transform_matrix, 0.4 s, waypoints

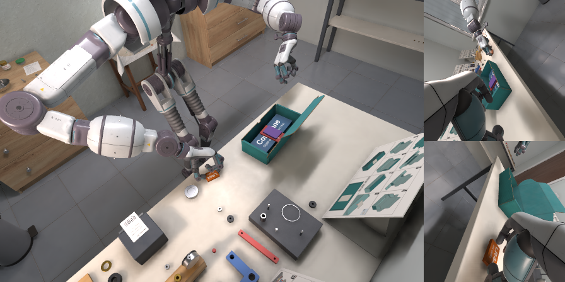R 520 -343 12, 47 -17 -87, 38 93 2, 28, tips 24 24 135, 24 92 136, 9 54 92. L 537 243 132, 53 -4 -85, 2 100 -4, 35, tips 23 -20 140, 23 -96 142, 9 -54 93. Base. Camera 946 -709 907, -47 44 -77, 76 64 -10
right matrix: -0.801 0.376 0.466 0.520 0.335 0.927 -0.170 -0.343 -0.496 0.020 -0.868 0.012; gripper: 0.028; thumb: 0.024 0.024 0.135; index: 0.024 0.092 0.136; middle: 0.009 0.054 0.092
left matrix: -0.846 0.017 0.532 0.537 -0.007 0.999 -0.042 0.243 -0.533 -0.039 -0.845 0.132; gripper: 0.035; thumb: 0.023 -0.020 0.140; index: 0.023 -0.096 0.142; middle: 0.009 -0.054 0.093
base: 0.000 0.000 0.000

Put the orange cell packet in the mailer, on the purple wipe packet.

right matrix: -0.801 0.375 0.466 0.520 0.335 0.927 -0.170 -0.343 -0.496 0.020 -0.868 0.012; gripper: 0.012; thumb: 0.024 0.026 0.136; index: 0.024 0.088 0.135; middle: 0.009 0.054 0.088
left matrix: -0.846 0.017 0.532 0.537 -0.007 0.999 -0.042 0.242 -0.533 -0.039 -0.845 0.132; index: 0.023 -0.096 0.141; middle: 0.009 -0.055 0.093
